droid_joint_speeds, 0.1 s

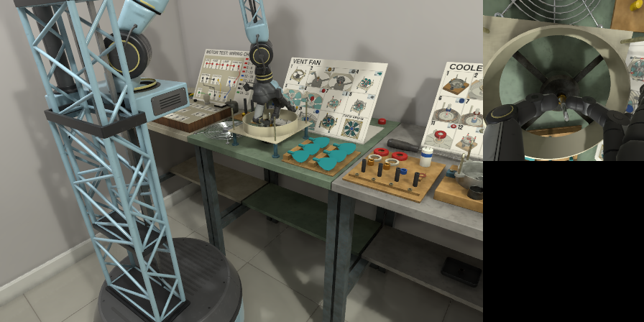R joints 45 33 10 137 20 4 -52, 454 -244 875, 16 3 -99, 98 -8 16, 10, tips 0 -20 159, 30 126 156, 0 13 160, -30 119 162. Torso joints 555. Camera -541 -923 1322, 68 58 -45, 61 -79 -8

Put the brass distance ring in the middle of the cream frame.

[0.00, 0.00, 0.00, 0.00, 0.00, 0.00, 0.00, 1.00, 0.000, -0.016, 0.011, 0.000, 0.000, 0.000, 0.000, 0.021, 0.009, 0.000, 0.000, 0.000, 0.000]
